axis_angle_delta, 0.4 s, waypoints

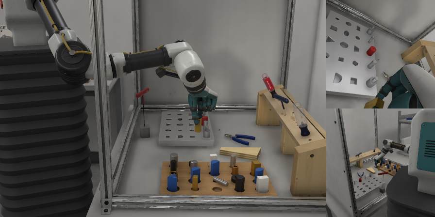R 457 -424 897, 2 2 -100, 71 70 3, 3, tips 15 34 124, 16 60 125, 7 45 63, -10 42 56, -22 42 51. Base. Camera 0 -1470 1315, 29 90 -32, 95 -31 -1

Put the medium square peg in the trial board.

position: 1.4 6.9 -0.3; rotation: 0.00 0.00 1.00 21.9; gripper: 0.0; thumb: 0.1 1.3 -0.5; index: 0.2 -1.2 -0.4; middle: 0.0 0.0 0.0; ring: 0.0 0.0 0.0; little: 0.1 0.0 0.0
base: 0.0 0.0 0.0
